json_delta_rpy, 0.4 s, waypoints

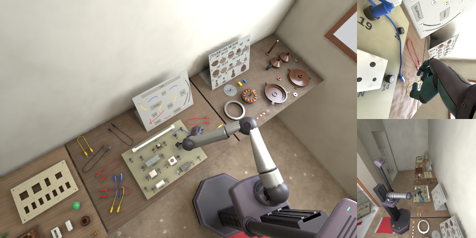R 525 174 54, -15 -63 -76, 97 -23 0, 11, tips 17 28 106, 17 66 108, 6 43 74, -10 41 66, -22 40 59. Base. Camera 186 567 1323, 36 -20 -91, -30 -95 9

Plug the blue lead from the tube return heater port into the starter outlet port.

{"arm": {"position": {"x": -2.6, "y": -6.4, "z": -52.7}, "rotation": {"roll": -7.6, "pitch": 1.2, "yaw": -1.1}, "thumb": {"thumb_x": -0.6, "thumb_y": -0.6, "thumb_z": 0.2}, "index": {"index_x": 0.2, "index_y": 0.1, "index_z": -0.1}, "middle": {"middle_x": 0.1, "middle_y": 0.6, "middle_z": -0.1}, "ring": {"ring_x": -0.1, "ring_y": 0.1, "ring_z": -0.3}, "little": {"little_x": 0.1, "little_y": -0.7, "little_z": -0.9}}}
